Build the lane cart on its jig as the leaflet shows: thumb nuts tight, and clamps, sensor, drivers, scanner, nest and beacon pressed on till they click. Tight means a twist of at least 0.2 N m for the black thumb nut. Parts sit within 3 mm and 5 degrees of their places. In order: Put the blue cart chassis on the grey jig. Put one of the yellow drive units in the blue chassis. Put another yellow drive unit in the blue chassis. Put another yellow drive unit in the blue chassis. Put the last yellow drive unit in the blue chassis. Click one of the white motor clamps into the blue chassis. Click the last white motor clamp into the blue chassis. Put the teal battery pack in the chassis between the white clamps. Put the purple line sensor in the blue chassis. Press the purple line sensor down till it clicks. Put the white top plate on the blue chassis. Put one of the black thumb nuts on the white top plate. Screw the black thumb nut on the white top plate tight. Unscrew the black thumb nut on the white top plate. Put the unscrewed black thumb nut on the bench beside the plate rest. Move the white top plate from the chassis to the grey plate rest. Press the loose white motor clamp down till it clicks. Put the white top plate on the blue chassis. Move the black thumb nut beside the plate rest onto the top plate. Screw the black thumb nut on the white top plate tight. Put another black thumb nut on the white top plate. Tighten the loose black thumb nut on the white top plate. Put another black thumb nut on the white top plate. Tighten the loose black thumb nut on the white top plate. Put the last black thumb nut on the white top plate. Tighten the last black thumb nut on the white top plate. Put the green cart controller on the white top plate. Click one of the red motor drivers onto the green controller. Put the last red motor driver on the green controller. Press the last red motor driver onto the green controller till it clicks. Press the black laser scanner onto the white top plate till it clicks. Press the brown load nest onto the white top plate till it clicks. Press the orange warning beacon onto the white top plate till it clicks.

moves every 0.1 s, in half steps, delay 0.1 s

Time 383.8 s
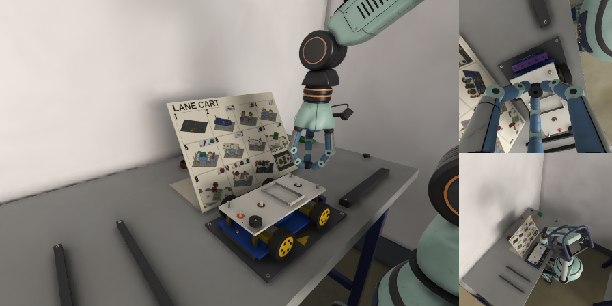C521 R549551383500600500476500403019t500482646i516509646m485508646e600443329

B501497500
R500500502 B503492500
B505487500
B507481500
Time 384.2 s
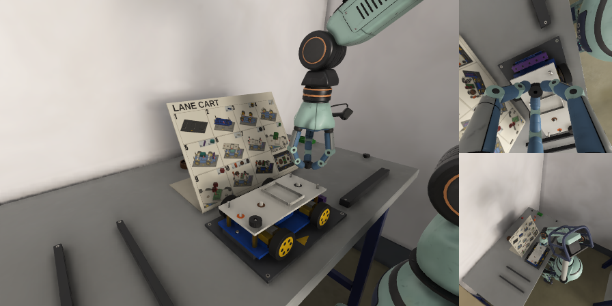C521 R550551383500600500476500403019t500482646i516509646m485508646e600443330

B509476500
B510473500
B512469500
B513467501
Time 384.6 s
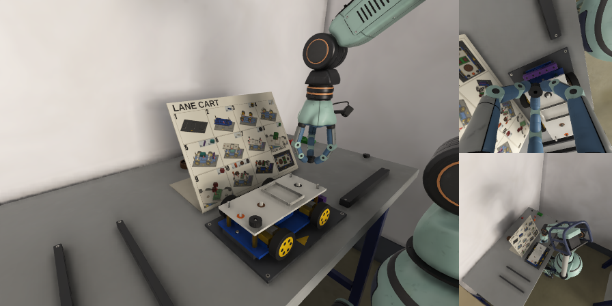C521 R555551393500600500476500403019t500482646i516509646m485508646e605443339

B513466501
B513465500
R500500498 B513464500
B513465500
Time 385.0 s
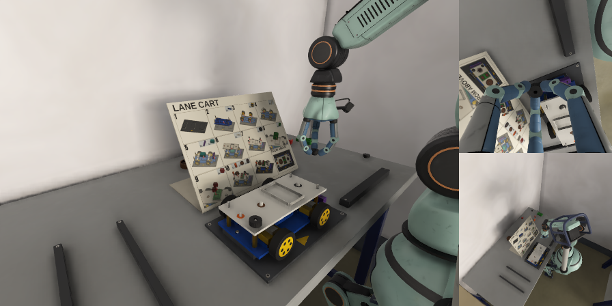C521 R562551407500600500476500403019t500482646i516509646m485508646e613443353

B513467500
B511470500
B509474500
B508477500
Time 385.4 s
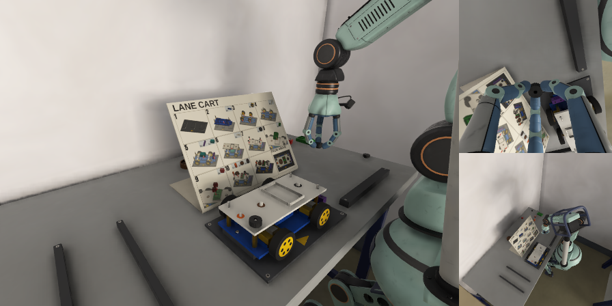C521 R570551421500600500476500403019t500482646i516509646m485508646e621443367

B507482500
B505487500
Rt500510495i487493493m511493494 B503493500
hold
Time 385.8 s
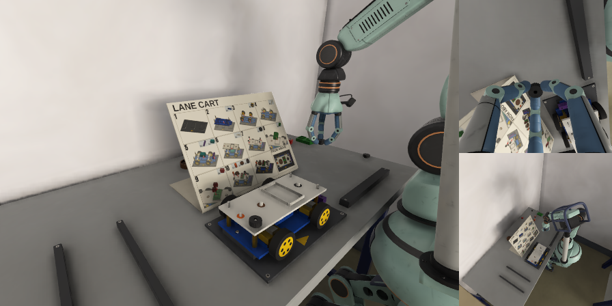C521 R575551429500600500476500403019t500482646i516509646m485508646e625443374

hold
R482500478500478500500
R463500454500454500500
R447500428500430500500
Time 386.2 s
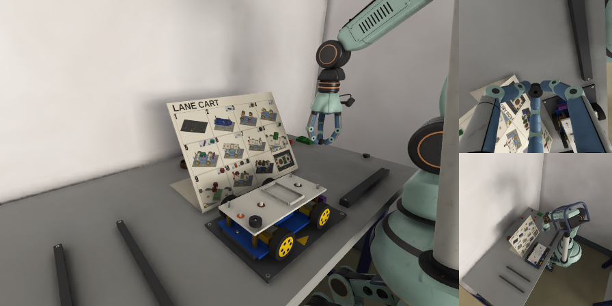C521 R573551427500600500482500402019t500483646i516509646m485509646e626443375

R438502406500410500500
R441502390498400502500
R452502384496398501500
R468502377498398502500
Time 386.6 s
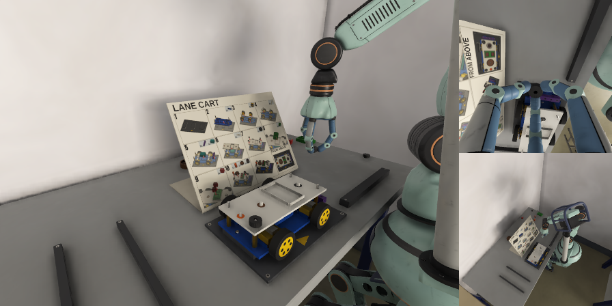C521 R561551408501600501544501410019t500483646i515509646m485509646e630444382

R479504373498398502500
R490506388496410501500
R494510411496428499500
R497512446496454499500
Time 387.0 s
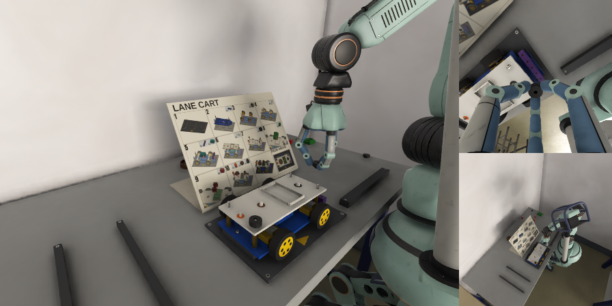C521 R556552382500600502593500462019t500483646i515509646m485509646e630445391

R497512473496474501500
R500508490498488502500
hold
R500500500498500500500
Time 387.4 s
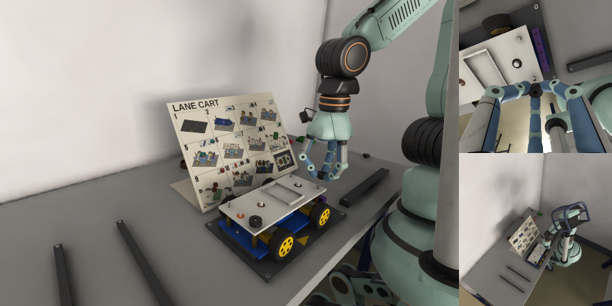C521 R556554374500600501599500486019t500483646i516509646m485509646e626445392

hold
hold
hold
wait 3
R500502500500496500500
